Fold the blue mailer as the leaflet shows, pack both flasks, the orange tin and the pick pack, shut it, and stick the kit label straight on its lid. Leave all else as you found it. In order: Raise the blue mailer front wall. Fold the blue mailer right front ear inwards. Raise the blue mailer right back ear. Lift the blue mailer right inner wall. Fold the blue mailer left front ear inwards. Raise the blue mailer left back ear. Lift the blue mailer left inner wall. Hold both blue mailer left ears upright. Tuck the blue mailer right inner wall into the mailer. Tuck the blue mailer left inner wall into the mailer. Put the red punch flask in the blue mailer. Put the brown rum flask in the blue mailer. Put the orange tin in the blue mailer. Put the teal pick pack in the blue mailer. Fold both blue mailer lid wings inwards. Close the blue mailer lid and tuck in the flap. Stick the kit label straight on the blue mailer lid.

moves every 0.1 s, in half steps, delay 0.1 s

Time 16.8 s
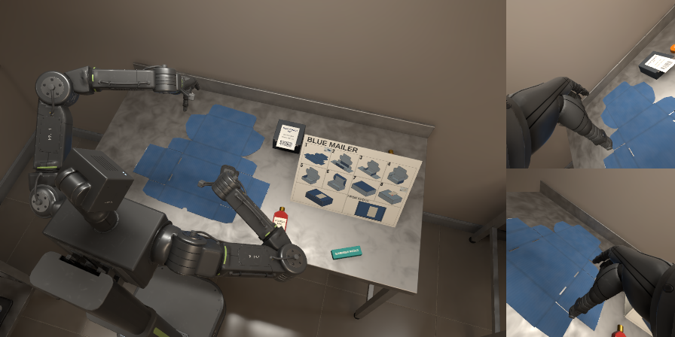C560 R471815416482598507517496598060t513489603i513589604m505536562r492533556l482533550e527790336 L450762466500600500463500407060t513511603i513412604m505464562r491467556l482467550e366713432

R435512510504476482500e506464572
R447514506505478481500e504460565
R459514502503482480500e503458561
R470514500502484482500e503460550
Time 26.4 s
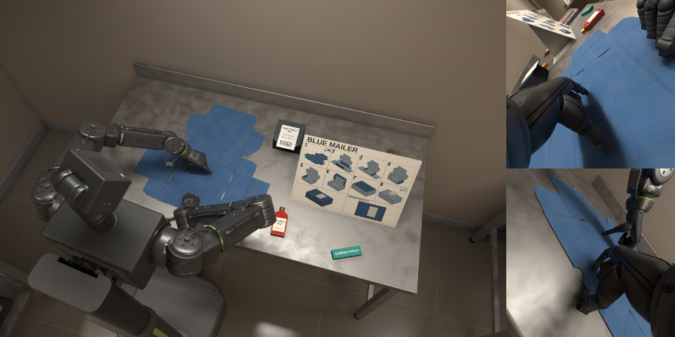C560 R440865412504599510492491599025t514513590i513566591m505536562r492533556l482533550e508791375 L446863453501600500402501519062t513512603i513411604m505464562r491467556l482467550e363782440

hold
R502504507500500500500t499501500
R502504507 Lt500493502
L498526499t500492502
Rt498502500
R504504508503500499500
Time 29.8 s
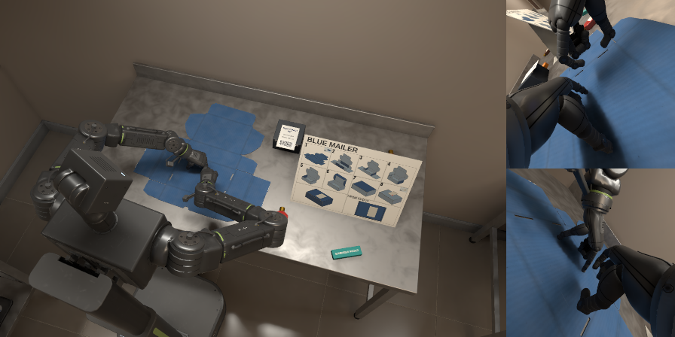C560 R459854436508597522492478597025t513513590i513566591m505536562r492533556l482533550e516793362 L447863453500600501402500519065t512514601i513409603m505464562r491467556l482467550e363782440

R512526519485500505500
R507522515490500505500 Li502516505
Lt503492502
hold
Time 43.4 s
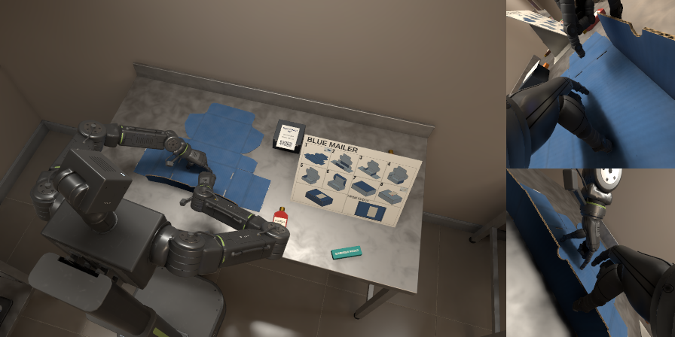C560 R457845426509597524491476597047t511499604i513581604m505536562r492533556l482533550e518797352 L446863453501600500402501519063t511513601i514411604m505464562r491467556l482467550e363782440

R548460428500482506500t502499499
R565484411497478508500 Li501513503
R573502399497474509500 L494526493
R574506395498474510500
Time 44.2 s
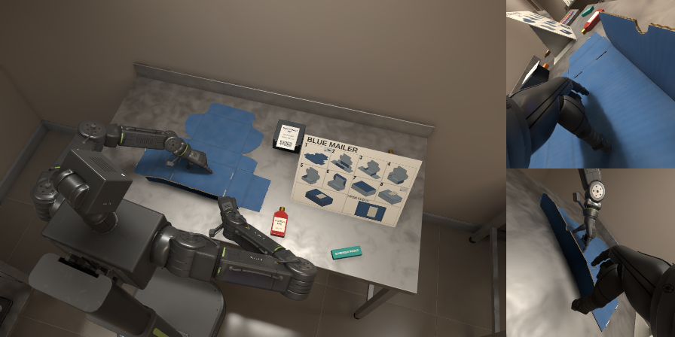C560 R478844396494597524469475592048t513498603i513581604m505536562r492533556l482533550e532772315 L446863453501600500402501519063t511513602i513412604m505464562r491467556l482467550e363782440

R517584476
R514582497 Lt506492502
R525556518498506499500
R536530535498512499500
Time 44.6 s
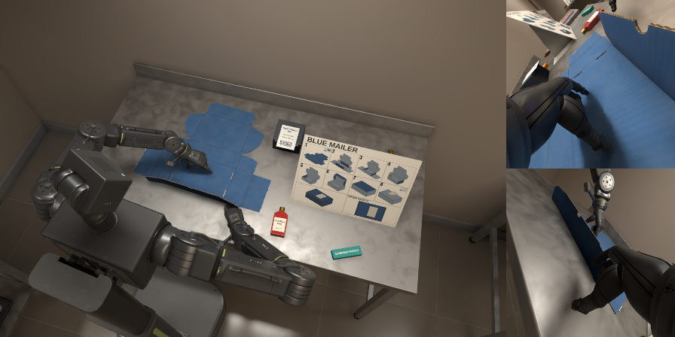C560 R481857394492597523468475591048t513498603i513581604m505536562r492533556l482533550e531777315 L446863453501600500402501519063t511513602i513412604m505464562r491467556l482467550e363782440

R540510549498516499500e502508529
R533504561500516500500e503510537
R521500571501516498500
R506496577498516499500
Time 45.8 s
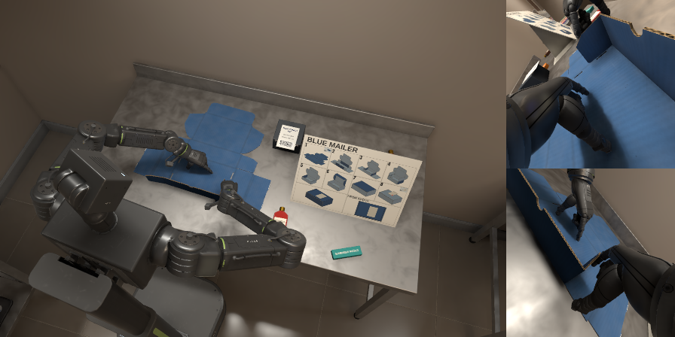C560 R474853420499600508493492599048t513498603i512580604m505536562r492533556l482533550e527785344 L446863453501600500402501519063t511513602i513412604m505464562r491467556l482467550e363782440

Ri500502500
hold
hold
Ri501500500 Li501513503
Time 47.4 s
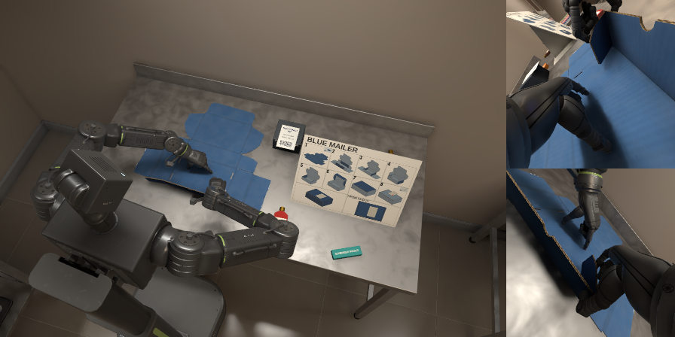C560 R464851421500600505500495600028t513509591i514563591m505536562r492533556l482533550e523790352 L447863453501600500402501519063t511513602i513412604m505464562r491467556l482467550e363782440

R482498504498504499500i501495500
Ri501495500
Rt500502500i500499500 Lt506493501
Rt500505500i500498499m500500498r500501498l501500499
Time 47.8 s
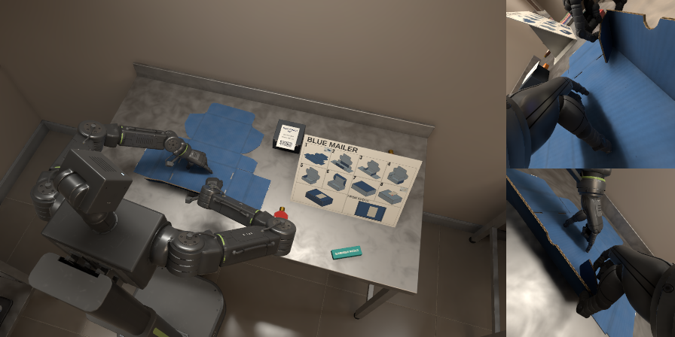C560 R462851421500600504502496600025t513509591i514558592m505536562r492533556l482533550e522791354 L446863453501600500402501519063t511513602i513412604m505464562r491467556l482467550e363782440

Rm500500497r500500497l501500498
Rt501505499i501495499
Ri501495499m500500497r500500498l500500498
Rt501503499i501495499r500500498l500500498
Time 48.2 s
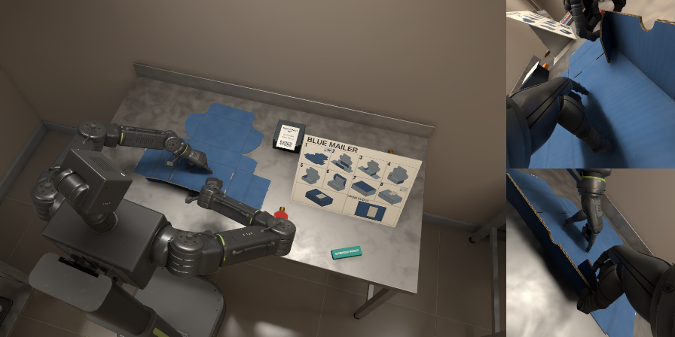C560 R462851421500600504502496600018t513515591i515555591m505536559r492533553l482533548e522791354 L446863453501600500402501519063t511513601i513411604m505464562r491467556l482467550e363782440

Rt500504499i500496499m500500497r500500498 Lt506492502
Rt500504499i500496499r500500498l500501498
Rt500504499m500500498r500500498
Rt500504499i500496499m500501498r500501498l500501498 Lt506491502
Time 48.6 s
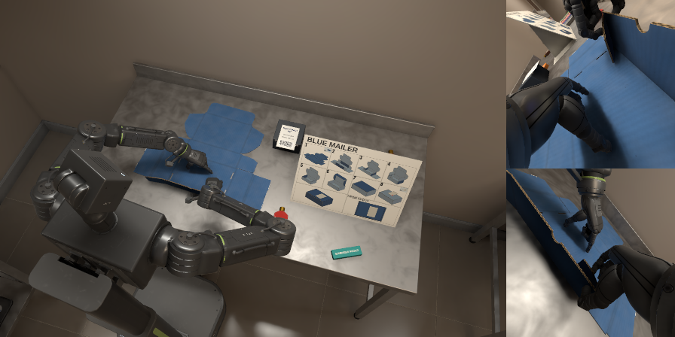C560 R462851421500600504502496600013t513518590i515551590m505536556r492533550l482534545e522791354 L446863453501600500402501519063t511513601i513411604m505464562r491467556l482467550e363782440

Lt506491503
Rt501503500i501496500m500501498r500501499
Rt501503500r500501499l500501499 Lt506490503
Rt501503499i501496499r500501499
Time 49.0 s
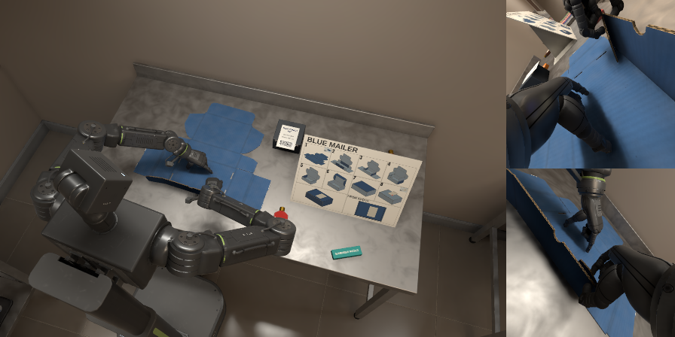C560 R462851421500600504502496600009t514521590i516549590m505538554r492534549l482534544e522791354 L447863453501600500402501519063t511514601i513412604m505464562r491467556l482467550e363782440

Rt500504499i500496499r500501499 Lt506489503
Ri500497500
Rm500500501
Rt500502500i500497500
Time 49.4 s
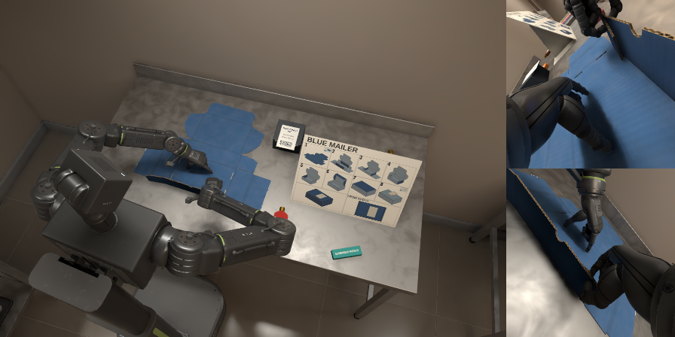C560 R462851421500600504502496600004t514525590i516546591m505538554r492535548l482535543e522791354 L446863453501600500402501519063t511513602i513412604m505464562r491467556l482467550e363782440

Rl501499501
Rt501503499i501496499
Rr500500501
Ri501495498
Rt500504498i501494497r499500500l500501499
Rt500505498m500500499r499501499
Rt500505497i501493496r500501498
Rt500506497
R498500499t500505498i501494497 Lt505490502
R500492500t500502499i501498499r500500501
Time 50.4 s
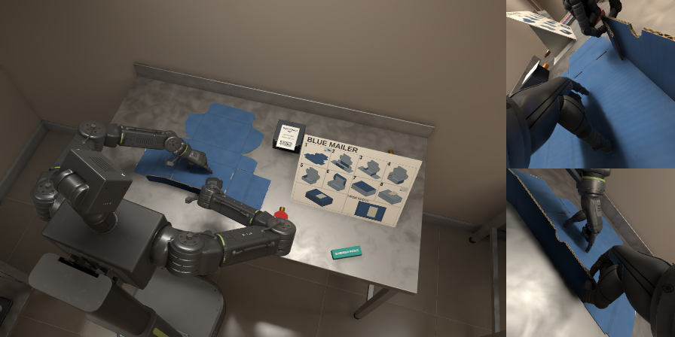C560 R462851421500600504502496600003t515526591i516545592m505538553r492536547l482535543e522791354 L446863453501600500402501519063t511513602i513412604m505464562r491467556l482467550e363782440

R502480501498496499500t500499500i500501500
R505464504500494500500t500498500i500501500 Li501513503
R510452508500492500500t500498500i500502500 Lt505491502
R525454520499484502500t500497500i500503500
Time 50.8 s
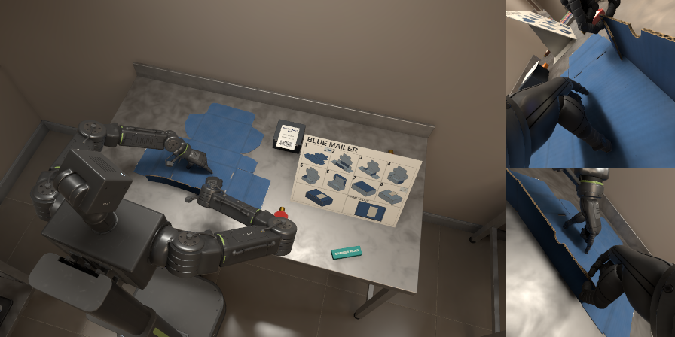C560 R462847422500600504500496600006t515524591i516547592m505538553r492536548l482535543e523788353 L446863453501600500402501519063t511513602i513411604m505464562r491467556l482467550e363782440

R541464534499476502500t499494500i499509500m500499503r500499501l500499501
R560482552501466503500t499490500i498514499m500500505r500499503e523446496
R570498564501460504500t498490500i498515500m500500505r500500503l500498504e521444501
R576510570502458505500t499494500i498510500m500500505r500499504l500499503e514446514
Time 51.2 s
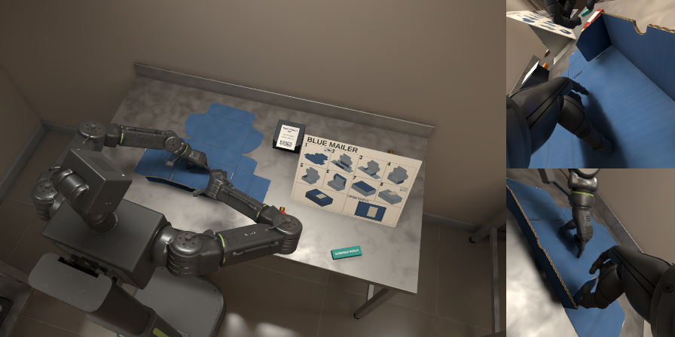C560 R469842428499600504485496599020t514515591i515558592m505537557r492535550l482534544e527780353 L446863453501600500402501519063t511513602i513411604m505464562r491467556l482467550e363782440

R580512572502458505500t500499500m500499504r500499504e504450529 Lt506491502
R580512572502458505500l500500501
R581512574503458503500l500500501
R583510577506460502500m500500501r500500501l500500501
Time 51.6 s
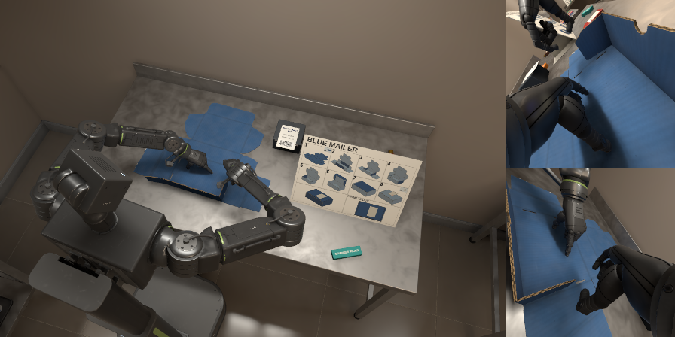C560 R482844439495600503460495591025t514513591i513566592m505536562r492534554l482533547e527771359 L446863453501600500402501519063t511513602i513411604m505464562r491467556l482467550e363782440

R582510579506460502500l500500501
R579518576505458504500l500500501
R573530569504458506500l501500502
R556560550504466506500
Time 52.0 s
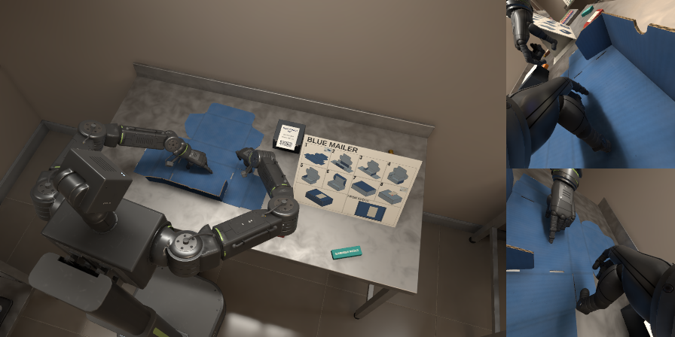C560 R496846453493600503440493579025t514513591i513566592m505536562r492534555l482533549e520779368 L446863453501600500402501519063t511513602i513411604m505464562r491467556l482467550e363782440

R538584531503478503500
R519592513
R508582503
R501560498
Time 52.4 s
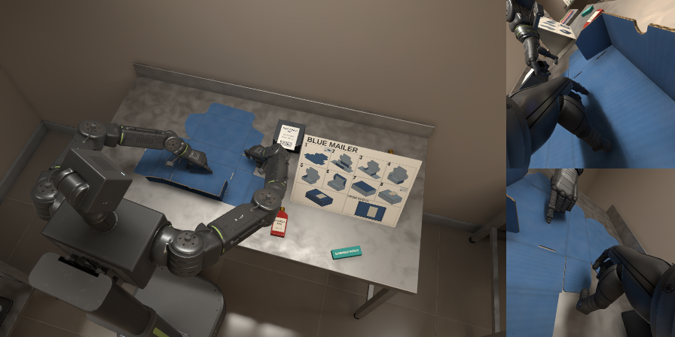C560 R503859459489599504430490571025t514513591i513566592m505536562r492534555l482533550e506789378 L446863453501600500402501519063t511513602i513411604m505464562r491467556l482467550e363782440

R496540499
R491522501
R488512504 Lt506490502
R483506506 Lt506490503
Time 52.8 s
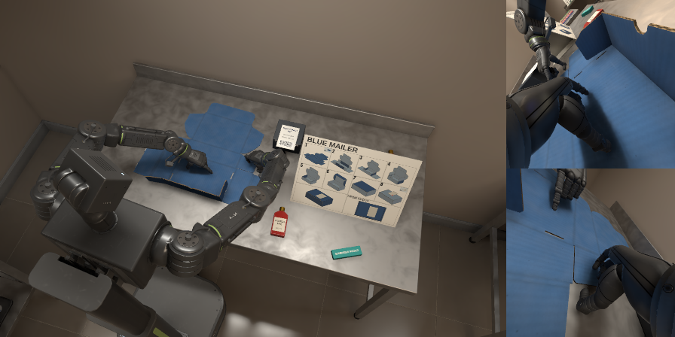C560 R502865459490599504430490571025t513513591i513566592m505536562r492534555l482533550e501791381 L446863453501600500402501519063t511513602i513411604m505464562r491467556l482467550e363782440

R481506506
R478506507
R481506506 Li502513503
R483506505t501501500
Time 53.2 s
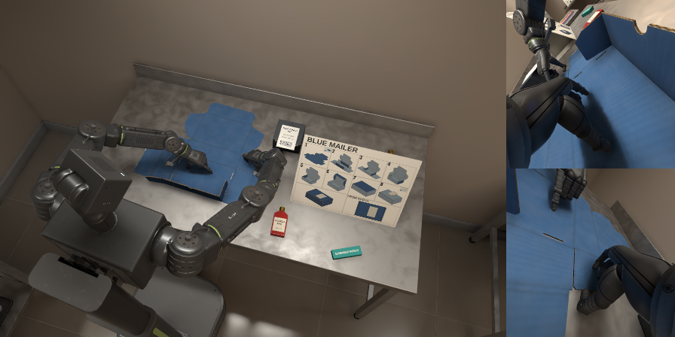C560 R500865459491600504430491571026t512512591i513566592m505536562r492534555l482533550e501791381 L446863453501600500402501519063t510513602i512412604m505464562r491467556l482467550e363782440

Lt506489503
Rt502503500
Rt503504499
Li503512503
Rt504505499
Rt504505499 Lt507490502
Rt504506499 Lt506490502
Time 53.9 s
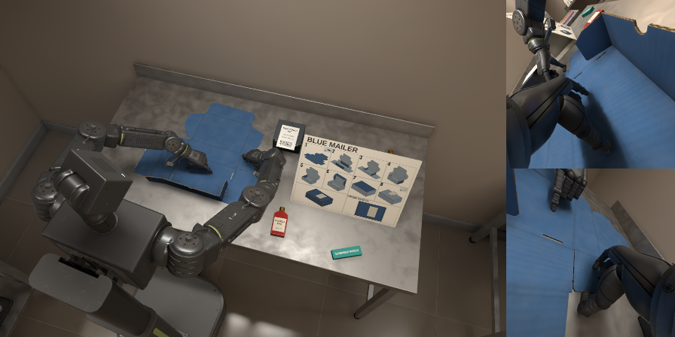C560 R500865460491600504430491571027t512511591i513566592m505536562r492534555l482533550e501791381 L446863453501600501402501519063t511513602i513412604m505464562r491467556l482467550e363782440

hold
R486506503501500504500t505507499
R485506505502504507500t505507498 Lt506491502
R485502507502508511500
R486500508503514520500t506508498
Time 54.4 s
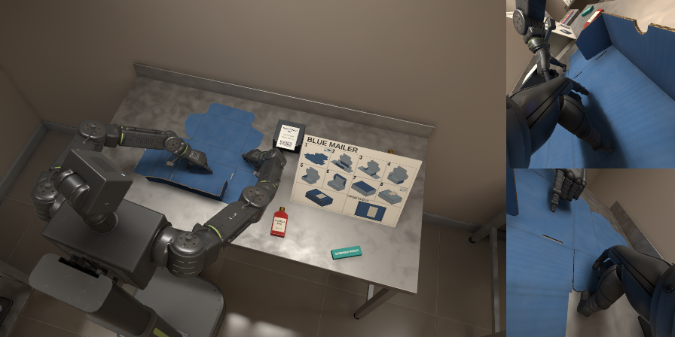C560 R500865460489599505432489572026t512512590i513566592m505536562r492534555l482533550e501792381 L446862453501600500402501519063t513513602i513413604m505464562r491467556l482467550e363782440

R489494507506518525500 Li502512503
R492492505505520527500 Lt503491502
R492490505505520527500t507507498
R490488505506516525500t507507497
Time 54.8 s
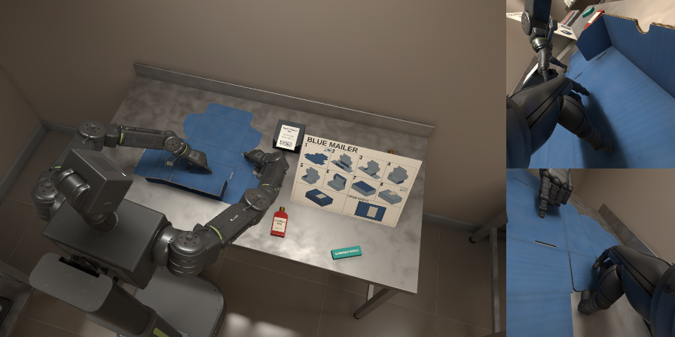C560 R500864460475597509442478578026t511512591i513566592m505536562r492534555l482533550e501794379 L446862453502600500402502519062t514513602i513414605m505464562r491467556l482467550e362782440

R489484507506512525500t508507497
R485480505507508526500
R483474506507502526500
R476468506508496520500
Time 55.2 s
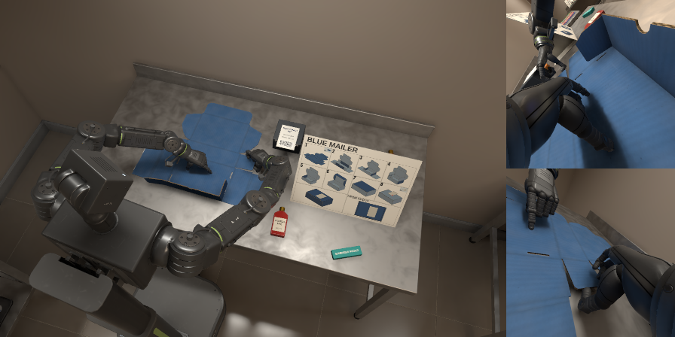C560 R500860460462592514450467580022t512516589i513566592m505536562r492534555l482533550e501794379 L446862453502600500402502519061t515513602i513415605m505464562r491467556l482467550e362782440

R469462510509488510500t506503499 Lt501490502
R461460513507484498500
R452462514505480491500t504501500
R446468514505480487500t503499501 Li502509502
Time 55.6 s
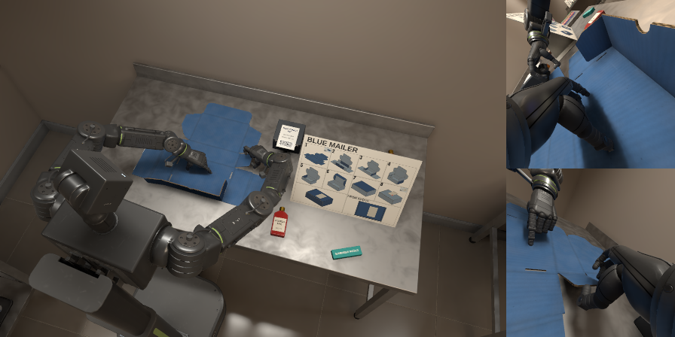C560 R496852461460590515444463574020t516518588i513566592m505536562r492534555l482533550e504793377 L446862453502600500402502519061t514513602i513415605m505464562r491467556l482467550e362783440

R443474515503480486500t502497502 Lt501490502
R445482516t501496502
R447488517t501495503
R446498519501498498500t500495503e499498504
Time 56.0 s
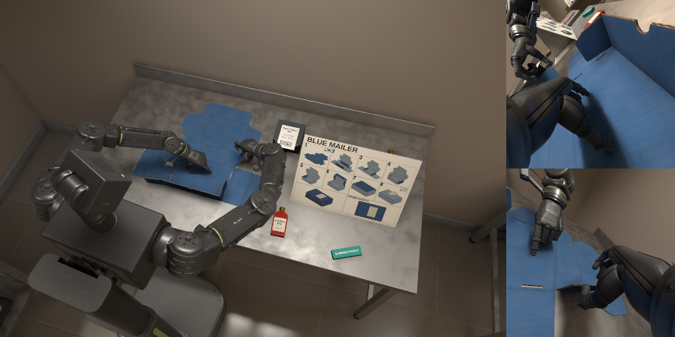C560 R488846464465593513436466569021t516517589i513566592m505536562r492534555l482533550e506791377 L446862453502600500402502519061t514513602i513415605m505464562r491467556l482467550e362782440

R446508519t499494503 Lt500491502
R449518518499500496500
R453526519496500492500t498494502 Li502510502
R455526518495500485500
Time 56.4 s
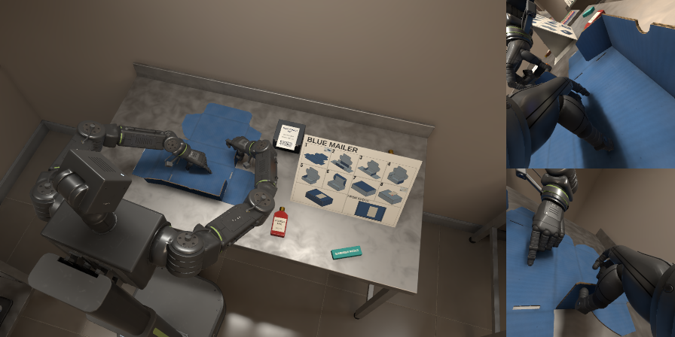C560 R479848467467594512435468569027t515511592i513566592m505536562r492534555l482533550e505791379 L446862453502600500402502519061t515513602i513414605m505464562r491467556l482467550e362782440

R456534516494500483500t499499500 L495526496
R455538518494500481500t499500499 Lt499491502
R460542517494500483500t499501499
R467544514494500483500
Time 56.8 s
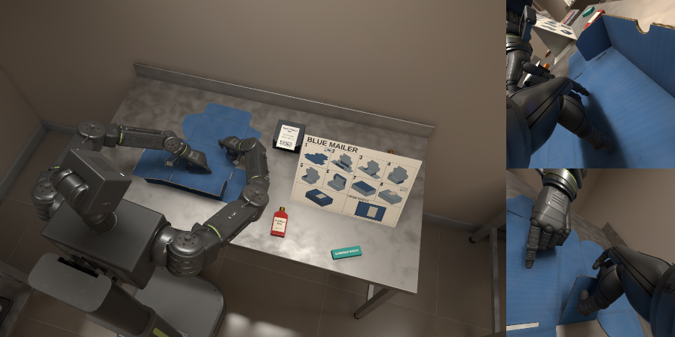C560 R472854469477597508432478570028t513510591i513566592m505536562r492534555l482533550e499791383 L446862453502600500402502519061t514512602i513414605m505464562r491467556l482467550e362782440

R474542512494500483500t501502500 Lt499492502
R480542508495500485500
R487536506496500488500t501502500
R493526502
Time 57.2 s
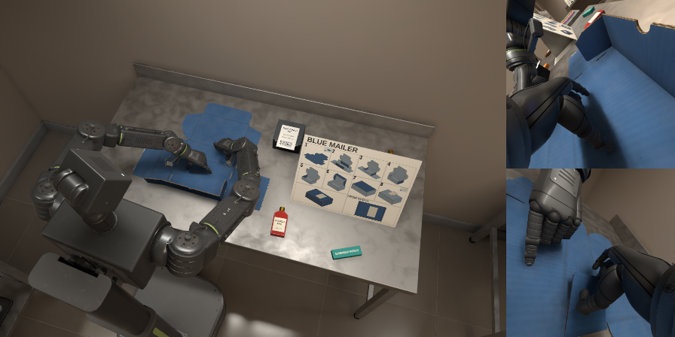C560 R469861471485599505430486570026t514512591i513566592m505536562r492534555l482533550e493792387 L446862453502600500402502519061t514513602i513414605m505464562r491467556l482467550e362782440

Rt500502499 Lt498492501
Lt498493501i501510502
hold
hold
R502496501501500503500 Lt498493501
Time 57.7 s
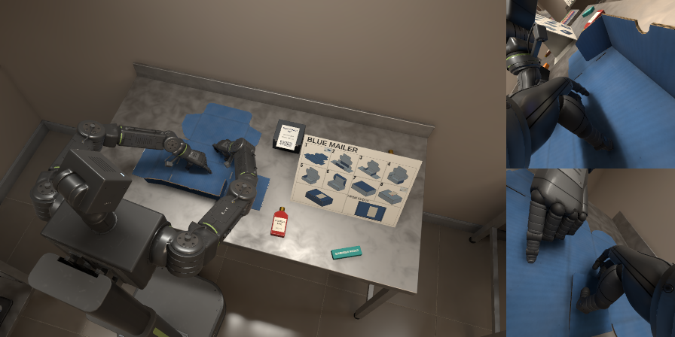C560 R468863471487599505430488570024t514514590i513566592m505536562r492534555l482533550e492792387 L446862453502600500402502519061t514512602i513414604m505464562r491467556l482467550e362782440

R506478500504500508500t501500501
R514458497504500512500
R527442491505500517500t501499500e555482473 Lt497493501
R540438485505500515500e560478471
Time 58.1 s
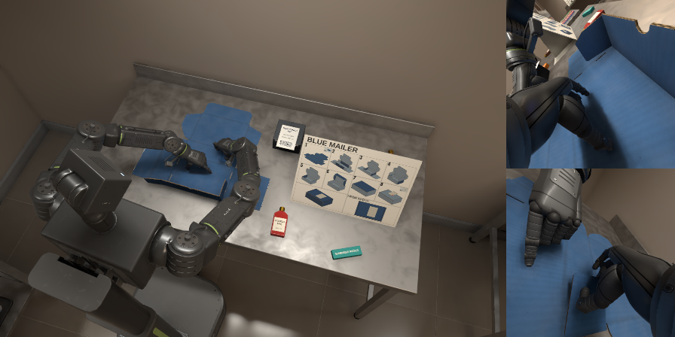C560 R470857470482598507431482570025t515513590i513566592m505536562r492534555l482533550e497791385 L446862453501600500402501519061t514512602i513414604m505464562r491467556l482467550e362782440

R554444481t499500500e558476468
R557450478e554476469
R552450481498500499500
R549452471498498495500t499500500 Lt497493501
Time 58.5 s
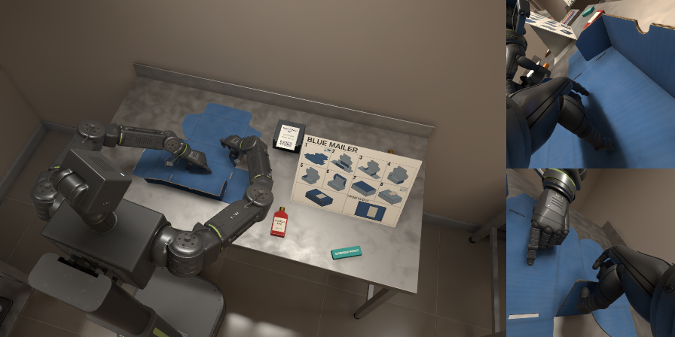C560 R479847467478597509432479570025t514513590i513566592m505536562r492534555l482533550e507787379 L446862453501600500402501519061t514512602i513414604m505464562r491467556l482467550e362782440

R556468446496494492500
R567488420497488490500
R574506402498486493500
R575514393498484493500e557492414 Lt496493501
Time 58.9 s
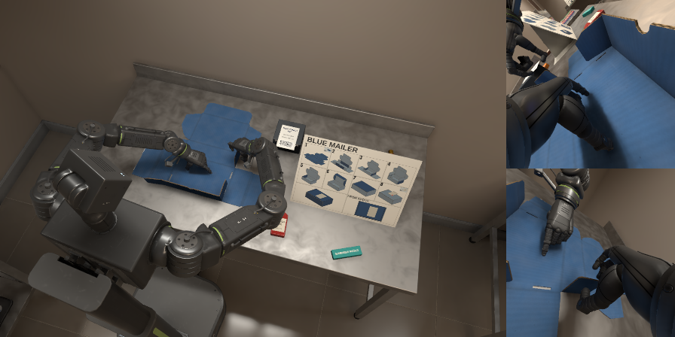C560 R489843455483598507427483566025t513513590i513566592m505536562r492534555l482533550e518783369 L446862453501600500402501519061t514512602i513414604m505464562r491467556l482467550e362782440

R576518391498484493500e551490414
R576520391496482492500e542486420
R575522393496482492500e535488421
R570536402498484493500e525496430
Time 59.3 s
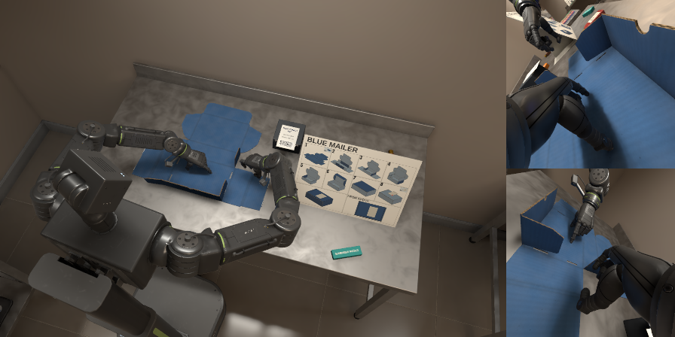C560 R502846437488599505420487559025t513513590i513566592m505536562r492534555l482533550e526781354 L446862453502600500402502519061t514512602i513414604m505464562r491467556l482467550e362782440

R557564421498488495500
R541588445499492497500 Lt496493501
R523592472
R510578491 Li503511502
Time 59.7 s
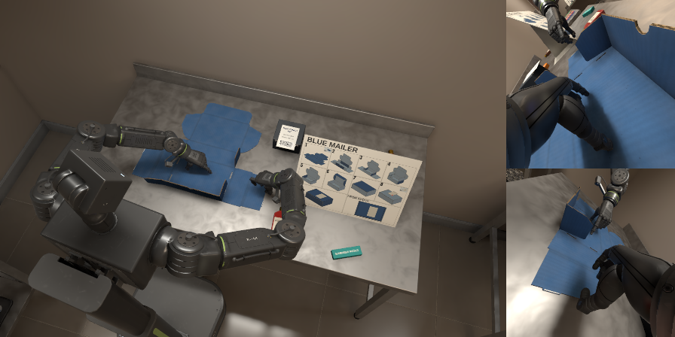C560 R511858426489599504417489555025t513513590i513566592m505536562r492534555l482533550e526785349 L446862453502600500402502519061t513512602i512414604m505464562r491467556l482467550e362782440

R501554498499498497500 Lt496492501
R497534501
R492516504 Lt495492501i502511503
R487508506
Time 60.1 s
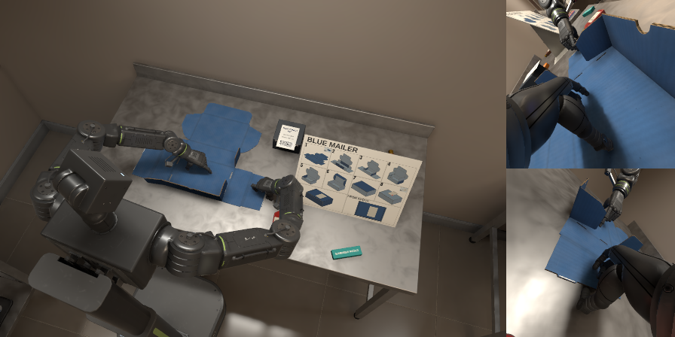C560 R511865426490599504417490554025t513513590i513566592m505536562r492534555l482533550e524789351 L446862453501600500402501518061t514512602i513414604m505464562r491467556l482467550e362782440

R482506508
R481504510
R481504510
R484506509t501500500
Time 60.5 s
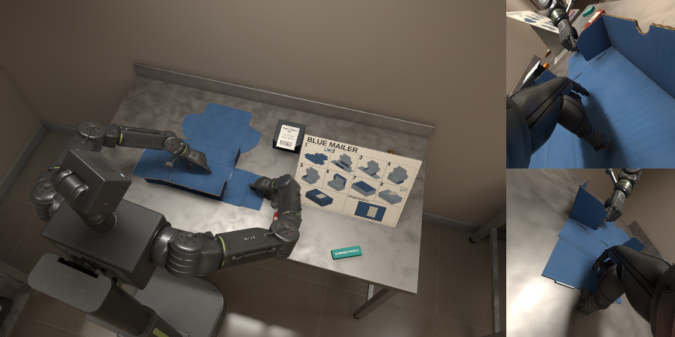C560 R509865426491600504417490554026t513512591i513566592m505536562r492534555l482533550e523789351 L446862453502600500402502518061t513512602i513414605m505464562r491467556l482467550e362782440

R485506507
Li503510502
Rt501504500
Rt502505499
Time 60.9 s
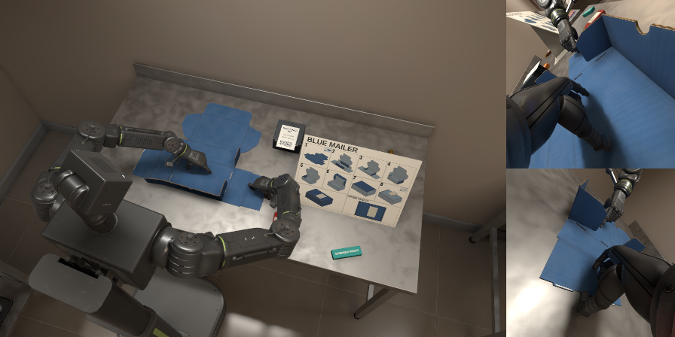C560 R508865427491600504416491554028t512510591i513566592m505536562r492534555l482533550e523789351 L446862452502600500402502518061t513512602i512415605m505464562r491467556l482467550e362782440

Lt495491501
Rt502506499 Lt495491502
Rt502507499
Rt503507499
Rt503508498
Li504509502
Rt504508498
Rt504508498 Lt496492501
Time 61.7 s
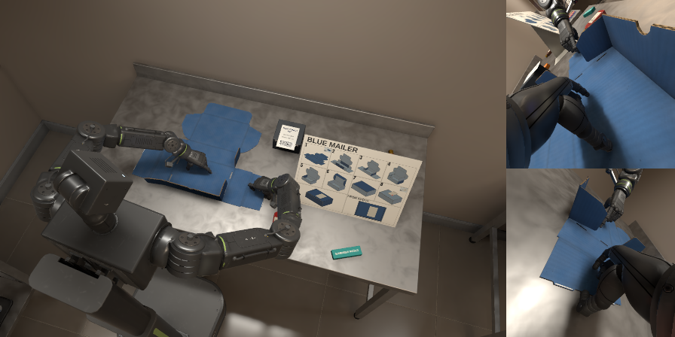C560 R508865427491600504416491554027t513511591i513566592m505536562r492534555l482533550e523789351 L446862452502600500402502518061t512513602i513415605m505464562r491467556l482467550e362782440

R487506506501502504500t504508498
R489504507501508509500t504508498 Lt495492501
R489502507501510515500t504509498
R489498507503508520500t504509497
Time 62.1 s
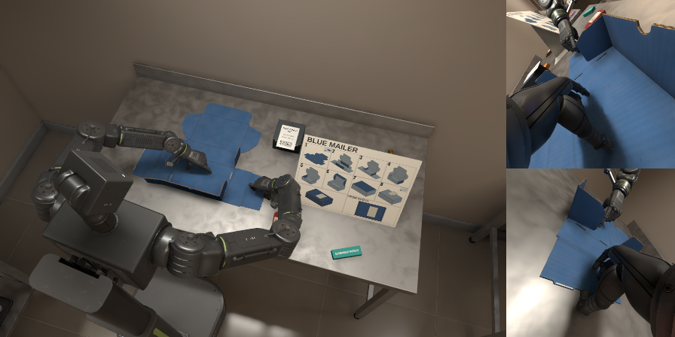C560 R509865427488599504418488556026t513512591i513566592m505536562r492534555l482533550e523790351 L446862453502600500402502518061t513512602i513415605m505464562r491467556l482467550e362782440

R489496507506504525500
R487494506507502526500
R487492506507500526500e489514507
R487488506507500526500
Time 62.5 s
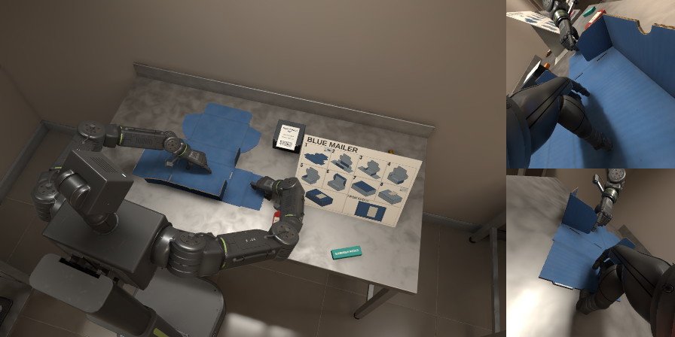C560 R509864427475597508422475557025t514513591i513566592m505536562r492534555l482533550e522792351 L446862453502600500402502518060t512512602i513416605m505464562r491467556l482467550e362782440

R487484506507500526500t503508496
R487478506509502527500
R484472509508502524500
R477468511506502519500 Lt497493501
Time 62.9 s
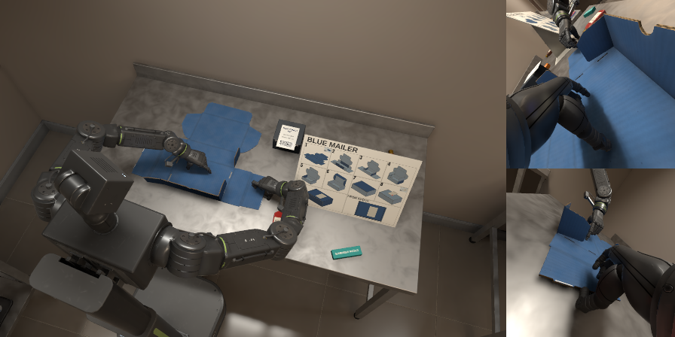C560 R509860427462592512426462555023t516515590i513566592m505536562r492534555l482533550e521794351 L446862453503600500402502518059t511512602i513417605m505464562r491467556l482467550e362782440

R470464512
R463464514501500503500t500505498 Lt498493501
R458466517498500495500t500503499 Li502508502
R455472518496500488500t500501500
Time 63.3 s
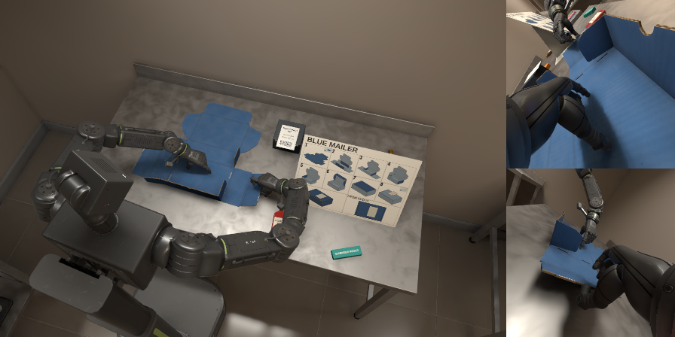C560 R505852428459590513427459555019t517519588i513566592m505536562r492534555l482533550e523791349 L446862453503600500402502518059t511512602i513417605m505464562r491467556l482467550e362783440

R460482517496500488500t499499501 Lt499494501
R467490514t498498502 Lt500494501i503508502
R482500508t497497502
R494510504t496496502 Lt501494501
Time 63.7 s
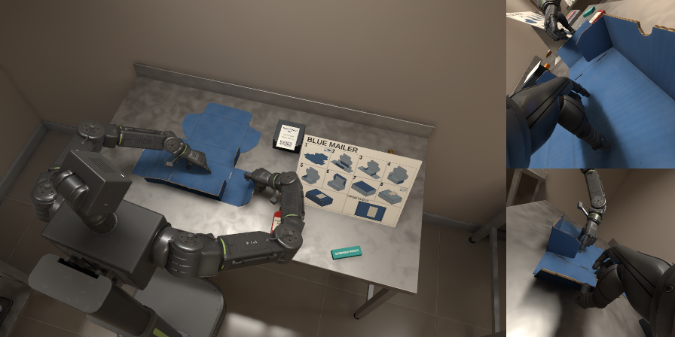C560 R501849429465593511425465556020t517518588i513566592m505536562r492534555l482533550e525788347 L446862453502600500402502518058t510511602i513416605m505464562r491467556l482467550e362782440

R508518501501500504500t496496502
R516526497502500507500t495496502 Lt502495501
R520534497502500511500
R523538496505500515500t496498501e482524519 Lt502495501
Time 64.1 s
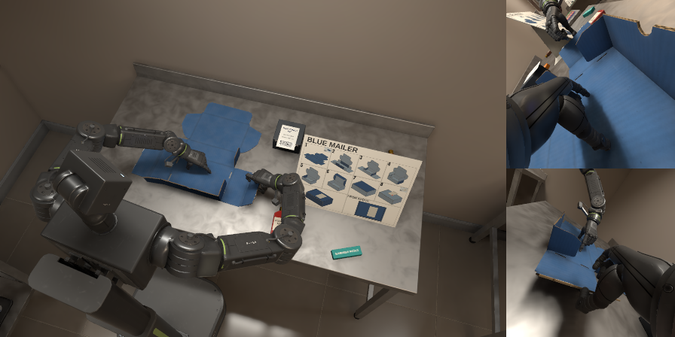C560 R504851428462592512426462556026t514512591i513566592m505536562r492534555l482533550e524790348 L446862453502600500402502519058t511511602i513417605m505464562r491467556l482467550e362782440

R528534500505500515500t497500500 Lt502495501i503508502
R537524503504500512500 Lt502495501
R538518506 Lt503495501
R528522504499500497500t501501500
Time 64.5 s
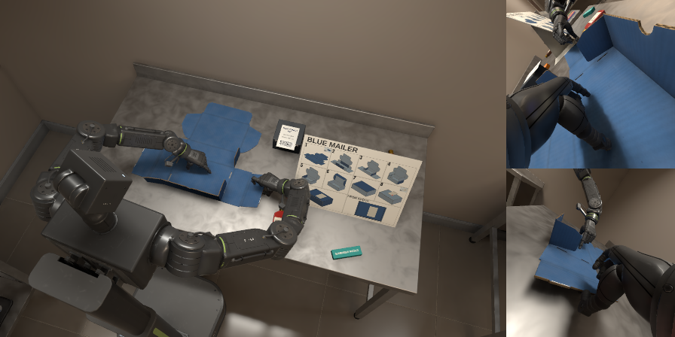C560 R510856428456589514429456555026t511512591i513566592m505536562r492534555l482533550e520793353 L446862453502600500402502519058t512511602i514416606m505464562r491467556l482467550e362782440

R507528505498500493500t502501500
R487528506498500489500
R471516511497500486500
R458496515494500483500 Lt503495501i502507501
